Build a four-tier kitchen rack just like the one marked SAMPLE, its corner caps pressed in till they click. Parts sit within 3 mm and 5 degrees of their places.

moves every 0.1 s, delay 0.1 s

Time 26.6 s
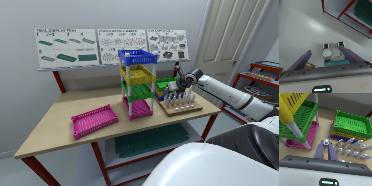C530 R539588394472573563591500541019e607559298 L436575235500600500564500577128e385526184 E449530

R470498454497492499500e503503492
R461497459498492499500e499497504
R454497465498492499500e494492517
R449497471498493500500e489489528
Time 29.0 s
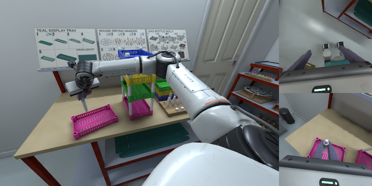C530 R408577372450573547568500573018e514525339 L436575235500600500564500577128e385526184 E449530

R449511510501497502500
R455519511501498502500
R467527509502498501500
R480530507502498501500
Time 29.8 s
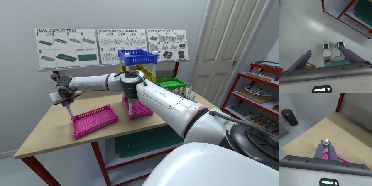C530 R382594378446571545564500577018e491538329 L436575235500600500564500577128e385526183 E449530

hold
hold
hold
R500501501
R499502501
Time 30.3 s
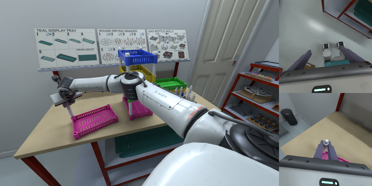C530 R382595378446571545564500577018e491538329 L436575235500600500564500577128e385526183 E449530

R499505501
R500506500
R500508500
R500509501
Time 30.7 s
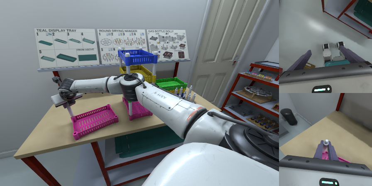C530 R382597378446571545564500577018e491540329 L436575235500600500564500577128e385526183 E449530

R500507500
R500504500
R500503500
R500502500500500500514
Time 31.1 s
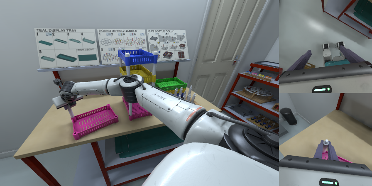C530 R382600378446571545564500577018e491541329 L436575235500600500564500577128e385526183 E449530

R500501500500500500512
R500501499
hold
hold
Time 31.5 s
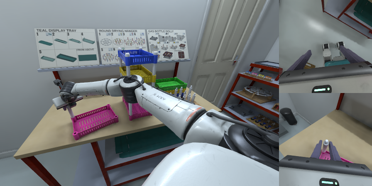C530 R382600378446571545564500577030e491541329 L436575235500600500564500577128e385526183 E449530

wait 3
R506492496
R512484490
R517477487e521479514
R520476484e522478513
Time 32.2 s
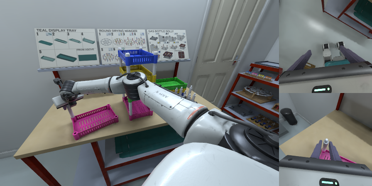C530 R385596375446571545564500577030e497536333 L436575235500600500564500577128e385526183 E449530

R528477483499501499500e529476513
R537479483e536480515
R546482485499502499500e542482515
R551487487499503499500e546488514
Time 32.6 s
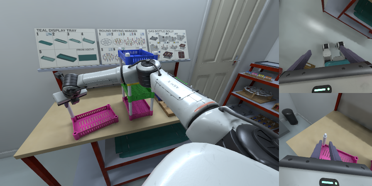C530 R399586368446571546565500576030e513527339 L436575235500600500564500577128e385526183 E449530

R554493490499503498500e545492511
R554497492499503498500
R554500493498503498500
R553501494498504498500
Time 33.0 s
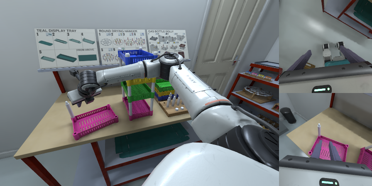C530 R422583363449572547568500573030e533525343 L436575235500600500564500577128e385526183 E449530

R553503495499504498500
R554505496499504498500
R555507497498504499500e549507494
R555508498498504499500
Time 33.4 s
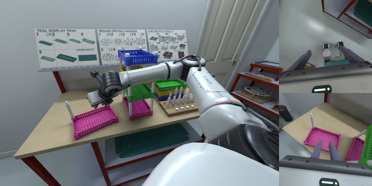C530 R449584361453573549573501569030e554528342 L436575235500600500564500577128e385526183 E449530

R555507499499504498500
R555506500499504498500
R555506502499504498500
R554506506499504498500
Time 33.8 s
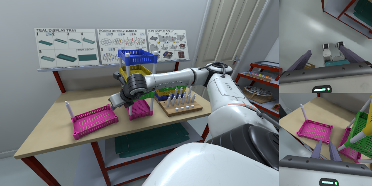C530 R470586360456574550576501565030e577537335 L436575235500600500564500577128e385526183 E449530

R553505510499504499500
R553505512499504499500
R553505515499504499500
R552504517500505499500e533524459
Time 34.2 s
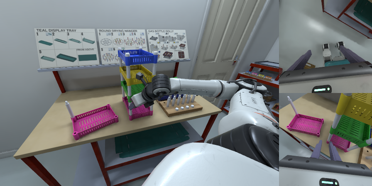C530 R493588364460576552579501561030e596548318 L436575235500600500564500577128e385526183 E449530

R552504520500506499500e527523460
R551504522500506500500e522519461
R550505524501506500500e517514465
R548505525501506500500e512511471
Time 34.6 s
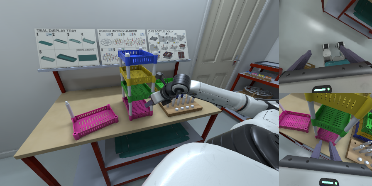C530 R516590373464575555584501554030e606557301 L436575235500600500564500577128e385526183 E449530

R547506527501506500500e508509477
R546506530501506500500e506506482
R544506533501507500500e503503490
R542504536502507501500e501502496
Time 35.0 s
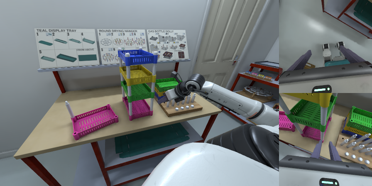C530 R536593385469574559588500547030e609560293 L436575235500600500564500577128e385526183 E449530

R540503537502507501500e499501502
R539502538502507500500e498500506
R538501538502507500500e497498509
R537501538502507500500e495498513
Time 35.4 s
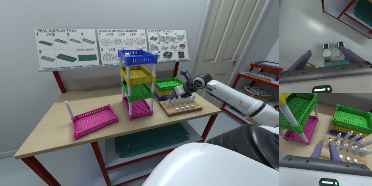C530 R554594402474573563593501538030e608559295 L436575235500600500564500577128e385526183 E449530

R535501538502507500500e494497515
R532501536502507500500e493496517
R526502529502506500500
R518501520
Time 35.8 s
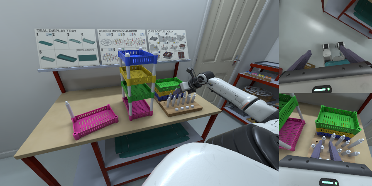C530 R569595417480571567596501528030e605558302 L436576235500600500564500577128e385526183 E449530

R509500511501502500500
hold
hold
hold
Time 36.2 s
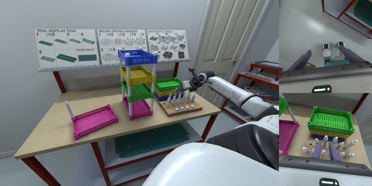C530 R573595421481571568597501526030e605557303 L436576235500600500564500577128e385526183 E449530

R498511511
R495521522
R494524523
R495520518e490498516
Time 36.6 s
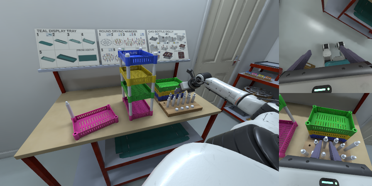C530 R571601427481571568597501526030e602555309 L436576235500600500564500577128e385526183 E449530

R498511510
hold
hold
R500500500500500500470
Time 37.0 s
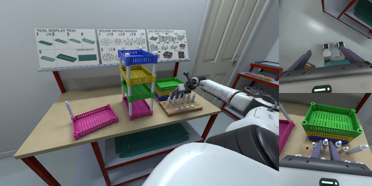C530 R571605431481571568597501526030e600555312 L436575235500600500564500577128e385526183 E449530

hold
hold
hold
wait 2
R500498500
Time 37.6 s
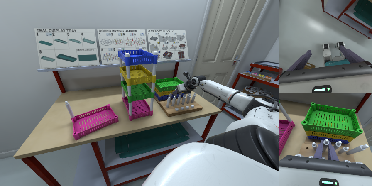C530 R571605431481571568597501526019e600555312 L436575235500600500564500577128e385526183 E449530

R500492500
R500485499
R500480499
R500476499
